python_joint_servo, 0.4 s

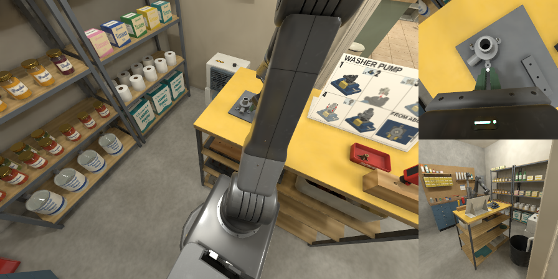R joints -15 32 98 28 36 -66, 514 127 961, 20 34 -92, 87 -49 0, 8. Torso joints 487. Base. Head 29 54. Camera -105 35 1518, 51 28 -81, 48 -88 0
arm.servo_j([-0.260, 0.553, 1.714, 0.493, 0.635, -1.159])
arm.gripper.move(0.008)
torso.move(0.487)
base.move(0.000, 0.000, 0.000)
head.move(0.500, 0.950)

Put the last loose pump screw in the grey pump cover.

arm.servo_j([-0.270, 0.590, 1.709, 0.529, 0.600, -1.179])
arm.gripper.move(0.007)
head.move(0.498, 0.948)
